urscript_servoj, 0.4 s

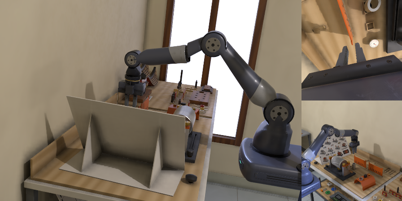R joints 3 56 46 0 77 89, 667 -34 149, 0 0 -100, -100 4 0, 22. Torso joints 473. Base. Camera 350 1411 634, 15 -95 -28, -98 -18 9
servoj([0.0579, 0.9802, 0.8109, 0.0045, 1.3502, 1.5539])
rq_move(205)
set_torso([0.473])
set_base([0.000, 0.000, 0.0000])

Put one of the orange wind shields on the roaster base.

servoj([0.0596, 1.0055, 0.8385, 0.0046, 1.2970, 1.5519])
set_base([0.000, 0.000, -0.0001])
